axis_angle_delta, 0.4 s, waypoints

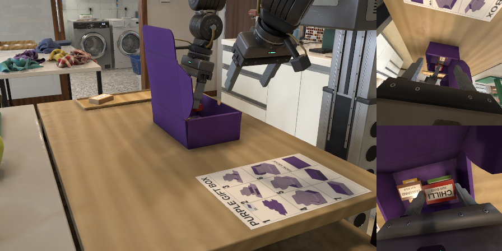R 537 -2 76, 25 1 -97, 5 -100 1, 73. L 515 260 181, -2 -57 -82, 100 -3 -1, 77. Base. Camera 939 903 351, -38 -86 -33, -91 41 0

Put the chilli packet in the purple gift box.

right position: 0.8 -0.2 -3.3; rotation: 0.70 -0.68 0.23 0.5; gripper: 6.9
left position: 0.0 -0.1 0.1
base: 0.0 0.0 0.0
